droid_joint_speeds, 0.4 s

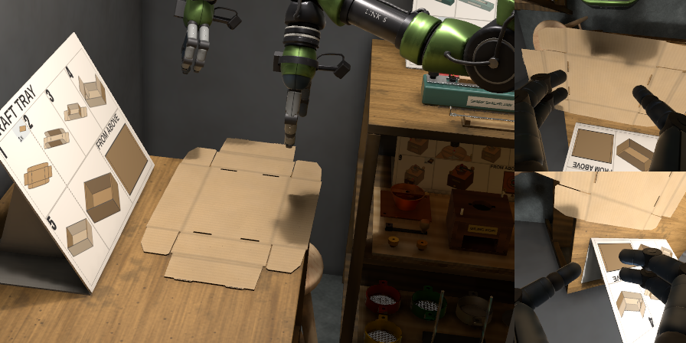R joints -6 26 64 -11 -77 -95, 661 -114 996, 8 50 -87, -31 84 45, 40, tips 0 -29 130, 12 28 131, -12 28 131. L joints -28 3 97 -31 -111 -73, 443 70 998, 1 -14 -99, 5 99 -14, 79, tips 0 49 146, 12 -47 147, -12 -47 147. Torso joints 834. Camera 404 1418 1642, 6 -87 -48, -99 -10 6

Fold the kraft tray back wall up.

[0.00, 0.00, -0.04, 0.00, 0.04, 0.00, 0.68, 0.000, 0.000, 0.000, 0.000, 0.000, 0.000, 0.000, 0.000, 0.000, 0.00, 0.00, -0.05, 0.01, 0.04, 0.03, 0.37, 0.000, 0.000, 0.000, 0.000, 0.000, 0.000, 0.000, 0.000, 0.000, -0.094]
